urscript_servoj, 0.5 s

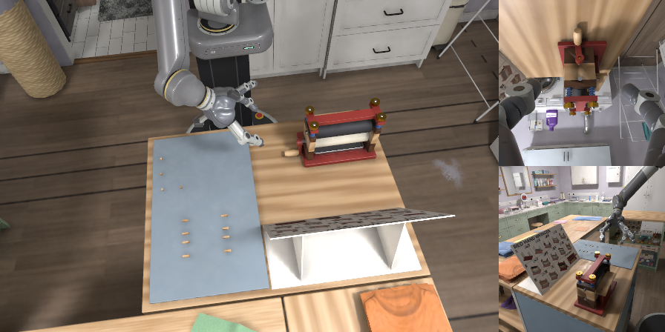R joints 29 25 17 115 19 73 124, 511 65 197, -5 68 -73, -100 1 8, 100, tips 0 -62 176, 30 124 157, 0 61 178, -30 125 157. Torso joints 805. Base. Camera 1213 -7 1055, -54 4 -84, 13 99 -4
servoj([0.5093, 0.4302, 0.2911, 2.0084, 0.3258, 1.2794, 2.1607])
rq_move(88)
set_thumb([0.000, -0.062, 0.176])
set_index([0.030, 0.124, 0.157])
set_middle([0.000, 0.061, 0.178])
set_ring([-0.030, 0.125, 0.157])
set_torso([0.805])
set_base([0.000, 0.000, 0.0000])

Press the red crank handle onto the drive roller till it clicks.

servoj([0.5315, 0.3977, 0.2806, 1.9665, 0.2624, 1.3889, 2.1482])
rq_move(87)
set_thumb([0.000, -0.063, 0.176])
set_ring([-0.030, 0.124, 0.157])
set_base([0.000, 0.000, 0.0003])
